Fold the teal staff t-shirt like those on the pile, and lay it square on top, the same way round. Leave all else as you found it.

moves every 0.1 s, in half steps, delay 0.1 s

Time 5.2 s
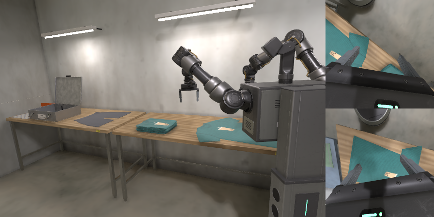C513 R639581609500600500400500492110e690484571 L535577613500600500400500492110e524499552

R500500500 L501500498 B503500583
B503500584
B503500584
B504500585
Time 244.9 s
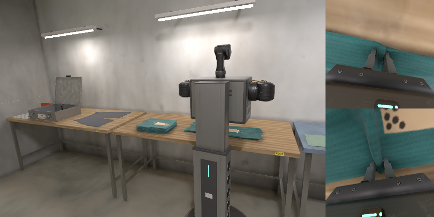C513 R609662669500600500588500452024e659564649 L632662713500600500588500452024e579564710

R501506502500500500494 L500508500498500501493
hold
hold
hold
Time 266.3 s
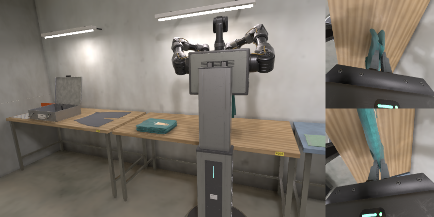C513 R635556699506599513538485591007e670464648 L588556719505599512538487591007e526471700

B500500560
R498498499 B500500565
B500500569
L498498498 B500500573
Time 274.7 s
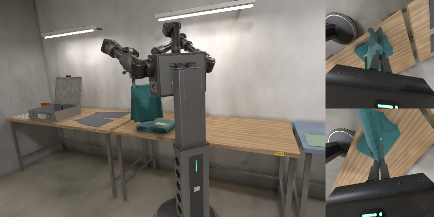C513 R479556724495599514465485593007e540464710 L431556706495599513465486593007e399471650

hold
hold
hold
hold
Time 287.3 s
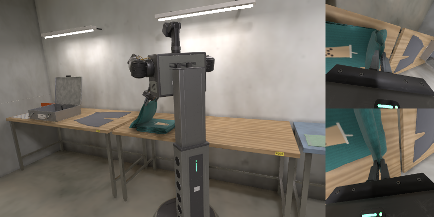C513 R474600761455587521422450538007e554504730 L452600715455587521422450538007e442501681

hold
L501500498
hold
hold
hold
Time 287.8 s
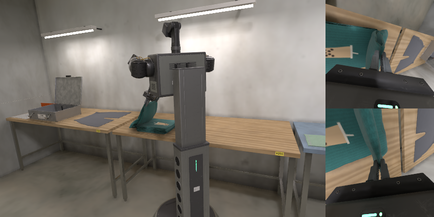C513 R474600761455587521422450538007e555504730 L452601715455587521422450538007e442501681

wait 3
R504506495501500498500 L506506496
R511514492499500497500 L512512493499500497500
R519520489500498496500 L519518489
R523522489499500497500 L523520489499500497500
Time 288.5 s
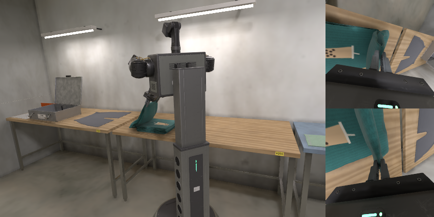C513 R476603760456587521421451538007e555505731 L454603714456587521422451538007e443503682

R527526486497500496500 L527524486498500495500
R529528485498500495500 L528526487
R532530484498500495500 L530530483498500495500e516516503
R533532482498500495500 L532532484498500495500
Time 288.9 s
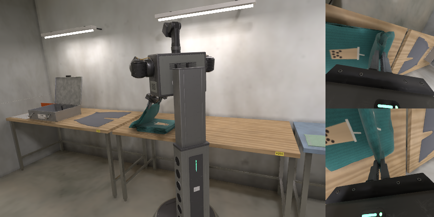C513 R481608757459589520420454538007e558507731 L459608711458589520420454539007e446507682

R535532483496500494500e528526507 L535532481496500494500
R535532481496500494500e528530507 L537534482496500494500
R537536482496500494500e528530507 L540536481498500495500
R539536483498500495500 L538536480498500495500
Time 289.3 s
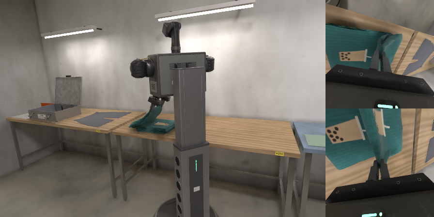C513 R488615754462591518418458540007e562512732 L466615708462591518419457540007e450512683

R539536479496500494500 L538536480496500494500
R538536480496500494500 L538536480497500492500
R538536480496500494500 L538536480497500492500
R538536480496500494500 L536534480
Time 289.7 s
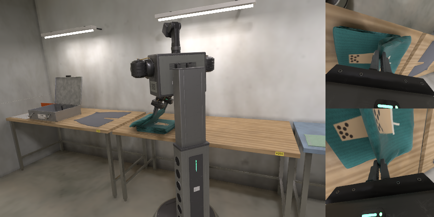C513 R496622750466593516417462540007e566516733 L474622704466593517417462540007e453518683

R537532482498500495500 L535532481498500495500
R536532484498500495500 L535532481498500495500
R535530483498498495500e518522500 L532530484498500495500e511536496
R530528483498498495500e522528499 L532530484498500495500e507542494
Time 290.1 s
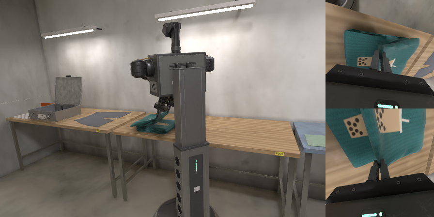C513 R503628747469594515415466541007e569519733 L481629701469594515416465541007e457525683

R527526486498500495500e521526499 L527526486498500495500e503538495
R524524487 L524524487498500495500
R520518490497500496500 L520518490
R518516491 L518516491499500497500
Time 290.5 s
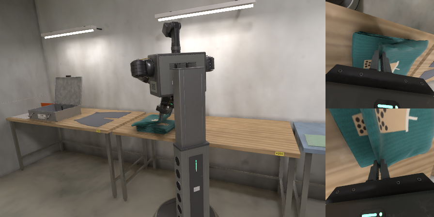C513 R508633745471595514414468541007e573523733 L485633699471595514415468541007e458531682

R512510494499500497500 L512510494
L505504498498500499500
hold
L498498499
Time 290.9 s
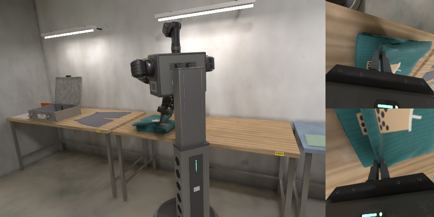C513 R509634744473595513414469541007e573524733 L487635698472595513414469541007e459532682

hold
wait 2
R501502498 L503502499
R502506496 L504506497499500497500
R507510494 L507510494
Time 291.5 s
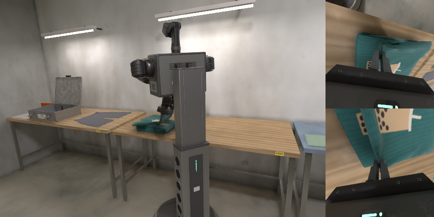C513 R509635744473595513414469541007e573524733 L487635698472595513414469541007e459532681

R510512494499500497500 L510510494499500497500
R512514493497500496500 L512512493499500497500
R514514493497500496500 L515514492499500497500
R515514492 L515516492498500495500
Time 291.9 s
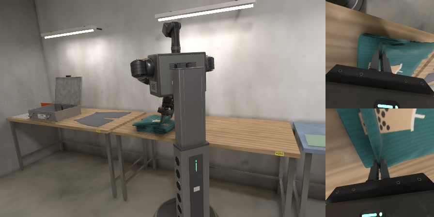C513 R511637743474596512414471541007e573526733 L489637697474596513414471542007e460534681

R515516492499500497500 L515516492e500520496
R515516492498500495500 L515514492498500495500e496526494
R514514493 L515514492e499526493
R512512493 L512512493499500497500e501520494
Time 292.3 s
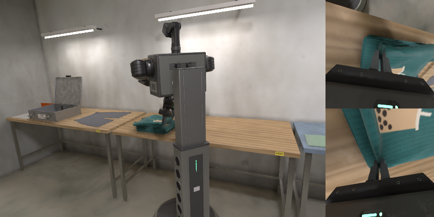C513 R514640741476596511413474542007e573528733 L492640695476597512413474542007e460539680

R514512493499500497500 L512512493499500497500
R512510493 L512510494499500497500
R509508495499500497500 L510508494
hold
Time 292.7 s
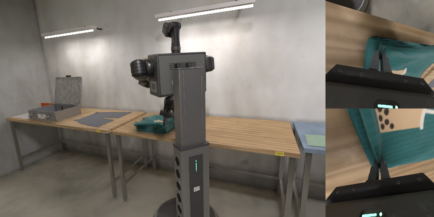C513 R516642740477597511413475542007e574529732 L494642694478597511413475542007e461541679

R501502498
R501500498
L500500500
hold
hold
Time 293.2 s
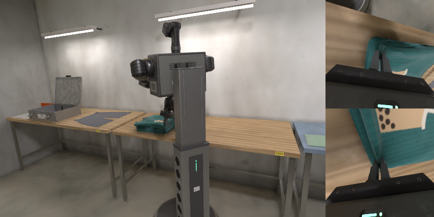C513 R517643740478597511413475542007e574529732 L494643694478597511413475542007e461541679

R500500500498502499520 L501500498498500499521
R501500498498502499523 L501500498498500499523
R505496498498500495500 L505498498498500495500
R509492495497500492500 L508494497497500492500
R509486495494500488500 L512486494494500488500
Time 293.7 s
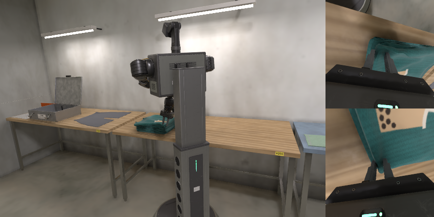C513 R518643740480597510412478543030e573528732 L495643694480597510412478543030e459541679

R511480492493500488500e495486502 L512480493493500488500
R511470496493500486500e495486502 L510470494493500486500
R509462495493500486503e495480502 L506462496493500486503
R503452499494500488500e488466503 L503450499494500488500
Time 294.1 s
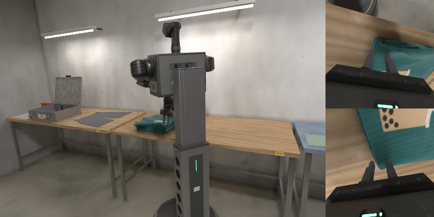C513 R520638739488599506411487544030e572525733 L497638693488599506411487543030e453538680

R496444500494500490500 L497444501494500490500
R488434506495500491500 L488434506496500494500
R481428508 L481428508498500495500
R472426513 L472426513
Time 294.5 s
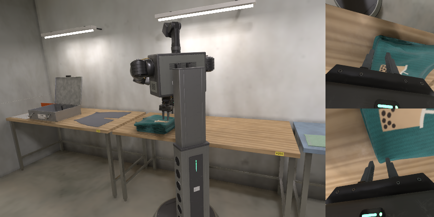C513 R518627739494600502410494544033e569516733 L496626693494600503410494544033e446529681

R465428517499500497500 L465430517e465432503
R463438518 L463438518498500499500e474422503
R465450517 L465450517e477434502
R478470509 L478472509
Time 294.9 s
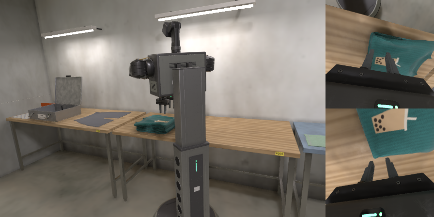C513 R512613742496600502410495544033e564507733 L490613696496600502410495544033e440516681

L492490503
R499496502 L499496502
hold
hold
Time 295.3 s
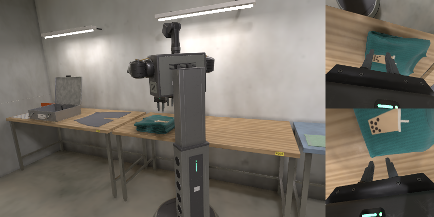C513 R510611743496600502410495544033e563507732 L488611697496600502410495544033e439515681

hold
L488502503500506500500
L477504507500512500504
L465504512500518500500
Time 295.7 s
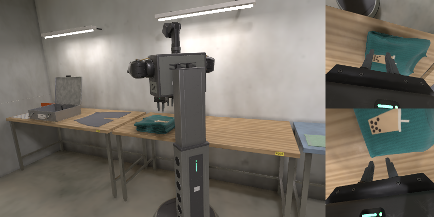C513 R510611743496600502410495544033e563507732 L486611698496600502411495546033e437515681

L463506513500520500507
L457506517500524500500
L454508518498526499503
L449508520498528499500
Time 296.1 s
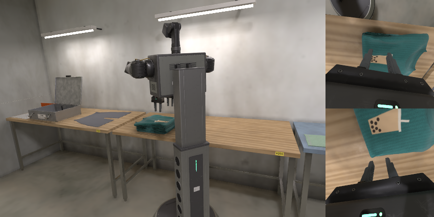C513 R510611743496600502410495544033e563507732 L479612701496600502419495558043e431514679

L446510521500530500503
L441510521500534500500
L440512520500536500504
L439514522498536499500e469492490
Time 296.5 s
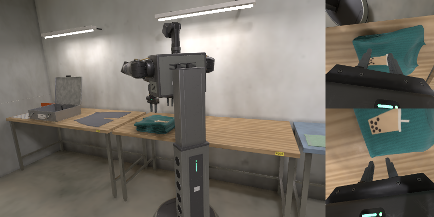C513 R510611743496600502410495544033e563507732 L468614705497600502433496574050e424514677

L439516522498536499504
L438516524500538500500
L439518522500538500504
L438516524500540500500
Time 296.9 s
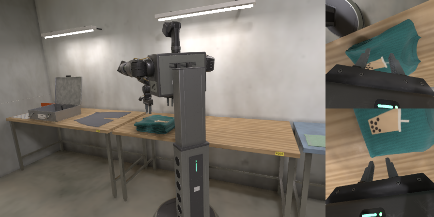C513 R510611743496600502410495544033e563507732 L456618709498600502454497589058e419513675

L438518524498540499504
L439518522500540500500
L441520521500538500504e480518491
L442520519500538500500e481518489
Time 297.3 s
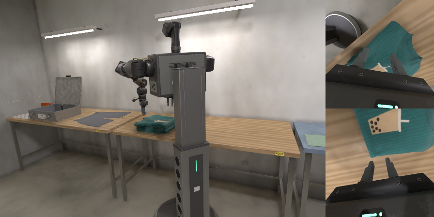C513 R510611743496600502410495544033e563506732 L444621713499600502480498598066e415514673

L447520519498538499500e485526491
L449520520500538500500e488524492
L451520519500536500500e490528493
L452520517500534500500
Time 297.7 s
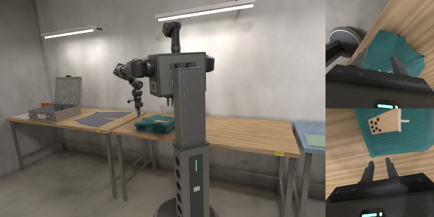C513 R510611743496600502410495544033e563506732 L433625717500600501505499600066e412519671

L457520515500532500503
L460520514500530500500e502524501
L463518513499528502500e502532496
L465518512499524502500e503532495
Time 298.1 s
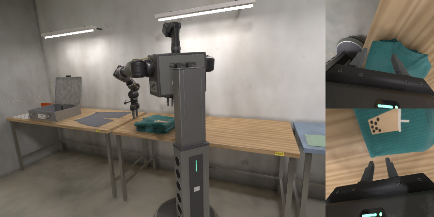C513 R510611743496600502410495544033e563507732 L425629720500600501527499596069e413524671

L471516510500522500500
L476514509500520500500
L479510508500518500500
hold
